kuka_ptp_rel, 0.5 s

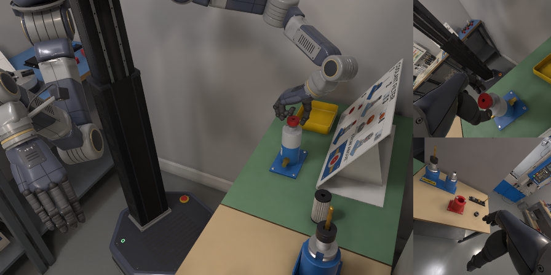R joints 25 37 17 109 15 -115 -31, 442 -392 330, 0 0 -100, 100 0 0, 96, tips 15 -12 123, 21 106 124, 4 106 125, -13 107 122, -28 104 102. L joints 37 74 -94 51 98 -109 -149, 465 287 181, -1 0 -100, 97 24 -1, 47, tips 15 -16 124, 24 -78 126, 7 -78 125, -10 -40 66, -21 -39 60. Torso joints 715. Base. Camera 992 -455 838, -62 47 -63, 65 75 -7

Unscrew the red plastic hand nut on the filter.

R: PTP_REL {A1 -0.05, A2 0.00, A3 -0.02, A4 0.20, A5 -0.01, A6 -0.13, A7 0.08}
L: PTP_REL {A1 4.58, A2 -1.56, A3 3.04, A4 0.91, A5 3.23, A6 3.87, A7 13.38}
L: GRIP(17.0)
L: SET_thumb({thumb_x 0.1, thumb_y -12.1, thumb_z 0.0})
L: SET_index({index_x -0.6, index_y 13.8, index_z 0.0})
L: SET_middle({middle_x 0.0, middle_y 13.1, middle_z 0.6})
